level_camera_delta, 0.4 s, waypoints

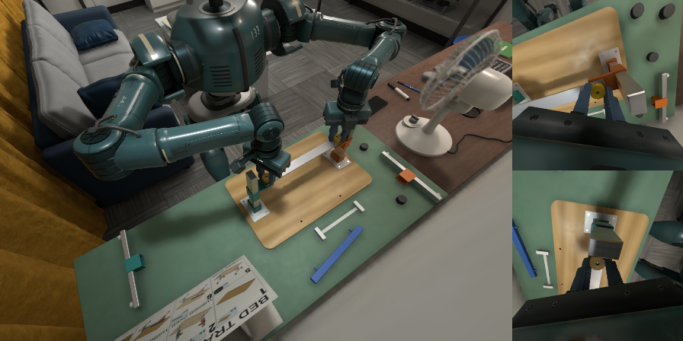R 7 542 336, 1 100 0, -80 0 60, 25. L 225 540 473, 0 100 0, 100 0 1, 24. Base. Camera 697, -3 83 55, 100 4 0

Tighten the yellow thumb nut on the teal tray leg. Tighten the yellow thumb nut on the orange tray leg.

R500501501500544501475 L500500500500543501476 B500500500
